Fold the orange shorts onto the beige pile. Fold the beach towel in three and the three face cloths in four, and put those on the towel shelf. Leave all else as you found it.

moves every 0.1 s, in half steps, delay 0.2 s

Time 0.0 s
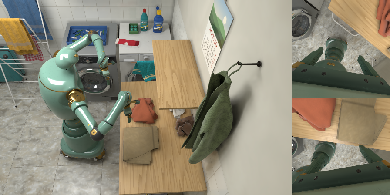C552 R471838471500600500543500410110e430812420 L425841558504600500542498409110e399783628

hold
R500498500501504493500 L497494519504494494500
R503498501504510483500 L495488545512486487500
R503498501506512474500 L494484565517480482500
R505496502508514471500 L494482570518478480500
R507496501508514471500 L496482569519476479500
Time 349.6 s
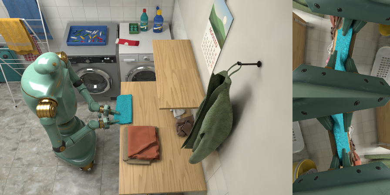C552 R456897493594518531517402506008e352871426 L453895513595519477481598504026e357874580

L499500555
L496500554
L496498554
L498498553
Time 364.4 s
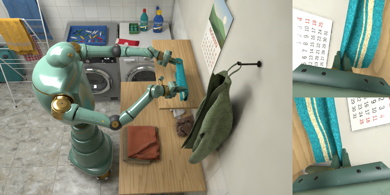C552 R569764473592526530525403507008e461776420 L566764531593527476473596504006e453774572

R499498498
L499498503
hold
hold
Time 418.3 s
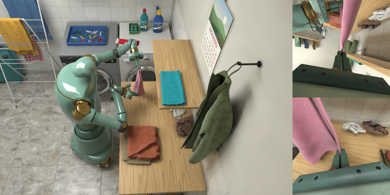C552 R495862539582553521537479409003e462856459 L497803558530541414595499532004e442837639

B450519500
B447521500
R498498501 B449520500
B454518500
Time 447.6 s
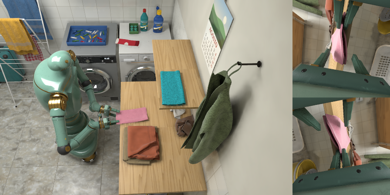C552 R456897493594517530516402506007e364864419 L453901515595519477481598504056e372889592

L498494501
L498494501500500500486
L498496501
L499494503500500500490
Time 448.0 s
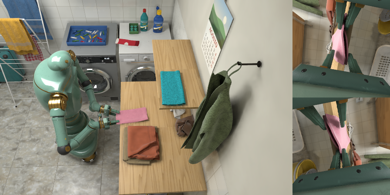C552 R456897493594517530516402506007e365864419 L453899515595519477481598504028e372889591

L499494503500500500490
L500496500500500500491
L500496500500500500491
R499498498 L500496500500500500495
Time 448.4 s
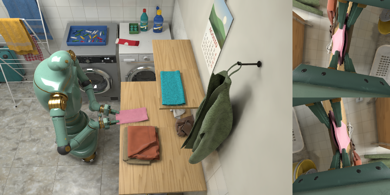C552 R456897493594517530516402506007e365864419 L453898515595519477481598504008e372889592

hold
hold
hold
R497478503 L496478502
R496458506e513482488 L493458503e504500505
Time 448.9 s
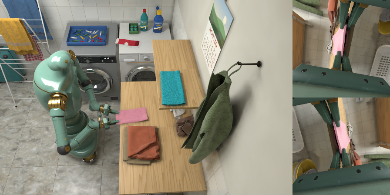C552 R456897493594517530516402506007e364864418 L453898515595519477481598504005e372889592

R496448506 L491450504
R496446506 L492448506
R503438514 L502440516
R512430523 L511434528
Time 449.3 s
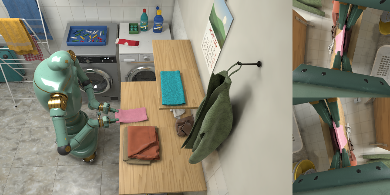C552 R455890494594517530516402506007e366861416 L452891516595520477481598504005e373889592

R515428531 L518430534
R515430531 L520430533
R515430531 L518430529e525490507
R515428531 L517430530
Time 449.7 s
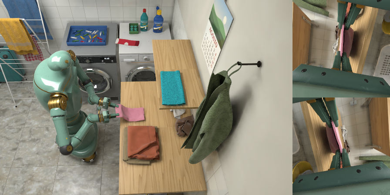C552 R457876498594518530517402506007e371860417 L453878521595520476481598504005e374889594

R515428531 L517430530
R515428531e554502527 L515432531
R516428534 L514428533
R517426536500500500500 L513426538
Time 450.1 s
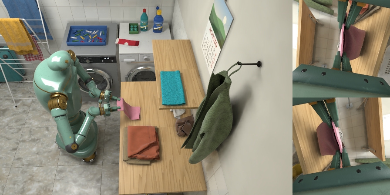C552 R460861505594518530516402506007e380861422 L457863527595520476481598504005e379887594

R516424539 L513426538
R512424540501500502500 L513426536
R512424540 L515424537e534478484
R514424540 L516426539501498502500e537474480
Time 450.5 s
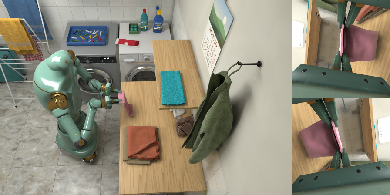C552 R464846512594518530517402506007e393862431 L460848535595520476481598504005e384884593

R516424539500500500500 L515426537
R515426537 L513426538498500501500
R513428538499500503500e562462566 L513426538
R514430540 L516426539500500500500
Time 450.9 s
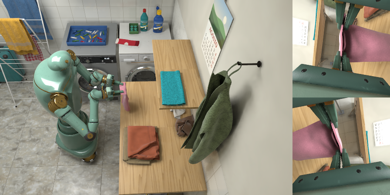C552 R467828522593519531518402506007e411858449 L464830544595521477480598504005e393878587

R515426541 L516424539e553450487
R516424539 L516424539501500502500e558444498
R513424538 L514426540e558438509
R511428537501500502500 L513430536e548442506
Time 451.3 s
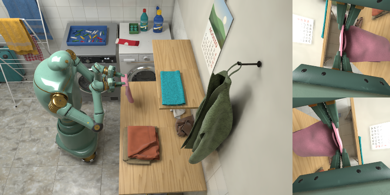C552 R470815529593520530519402507007e420851459 L467817551595521476479598504005e400871584

R505456522 L507456523e527464502
R500482506 L501484508e508486499
Le501498502
hold
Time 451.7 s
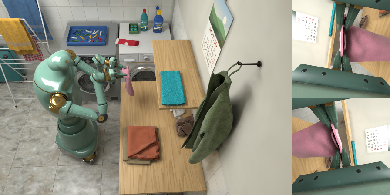C552 R473801536593521530520402506007e427841471 L470804558595522476478597504005e409860585

hold
R498498501 L498496501
R499492498e496492495 L500488500e499488498
R499480498e493480494 L499476498e496476502
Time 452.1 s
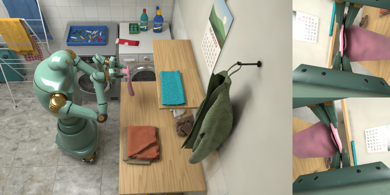C552 R473801536593521530520402506007e427841471 L470803558595522477478598504005e409860585

R496468500e489468494 L496466500e493466505
R494460500499500498500e487460495 L494460500e492458508
R496452500e490452496 L496452502e493452505
R499444498e491446499 L500444500e496446500
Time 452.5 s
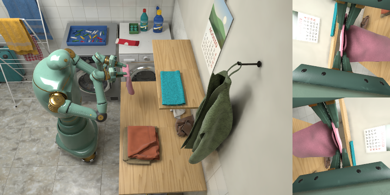C552 R473797536593521531520402506007e426837470 L470799558595522477478598504005e409855585

R499448498e490448497 L499450498e494448502
R498452501e490450496 L497454499e492452508
R498458501e490454496 L498456501e493456509
R500460500e490458496 L498460501e493458509
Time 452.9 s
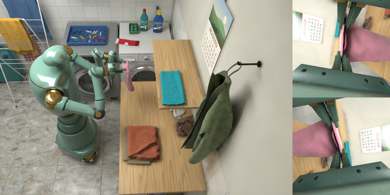C552 R472785536593520530519402506007e423824469 L469787558595522477478598504005e407842586

R499460498e490458496 L498460501e493458509
R497460499e490456496 L498460501e492458508
R498456501e490454497 L500456500e494454507
R498458501e490456497 L500458500e493456509
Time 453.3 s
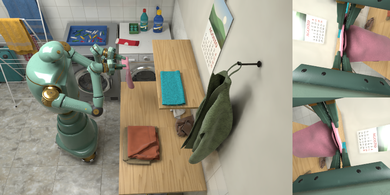C552 R472778536593520530519402506007e421817469 L469779558595522477478598504005e406835587

R500456500e490456497 L500458500e493454509
R500456500e492454497 L498456501e494454507
R498458501e492456497 L498458501e494456507
R498460501e492458497 L498460501e494456507
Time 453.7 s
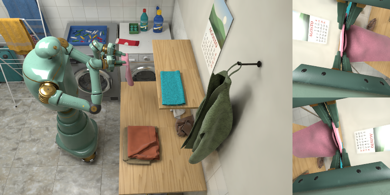C552 R473767536593520530519402506007e419805468 L469769558595522477478598504005e404823589

R500458500e492456497 L500458500e494456507
R500456500e492454497 L500456500e496452506
R499458498e493456499 L500456500e497454508
R499460498e495458498 L497458499e497456508
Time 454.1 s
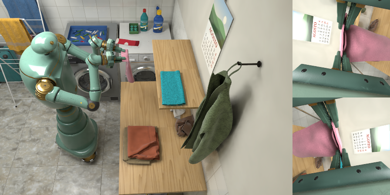C552 R473760536593520530519402506007e418798467 L469762558595522477478598504005e404816590

R500458500e496458500 L498460501e496456506
R500458500e496456500 L500460500e496456506
R498462501e495460498 L500462500e497458508
R498468501e494464496 L500468500e496462510
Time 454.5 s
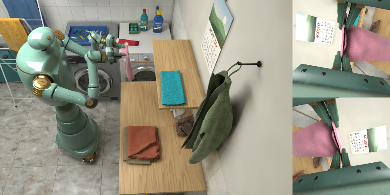C552 R473751536593520530519402506007e416788467 L469753558595522476478598504005e403806592

R500476500501500502500e492472497 L500478500e494470511
R500486500 L500486500e495482509
L498494501500500500500e500492504
hold
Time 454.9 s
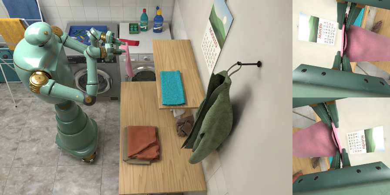C552 R473744536593521530520402506007e415780466 L470746558595522477478598504005e401798594

L500498500
hold
hold
hold
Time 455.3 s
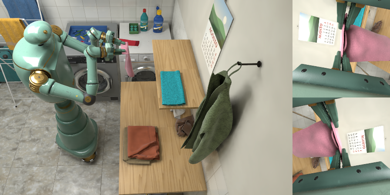C552 R473744536593521530520402506007e415780467 L470746558595522477478597504005e401798594

B501500500
B504501500
B507502500
B511502500
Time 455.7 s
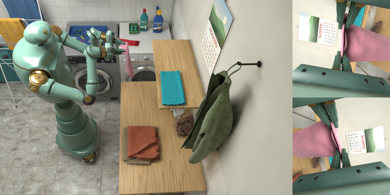C552 R473744536593521530520402506007e415780467 L470746558595522477478598504005e402798594

B515503500
R502500499 B518504499
B520504499
B522505500
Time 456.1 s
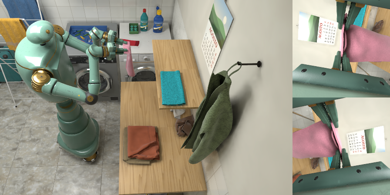C552 R477744537593521530520402506007e420780468 L474746559595522477478598504005e406798596

B524505500
B526505499
B527505499
B528506499
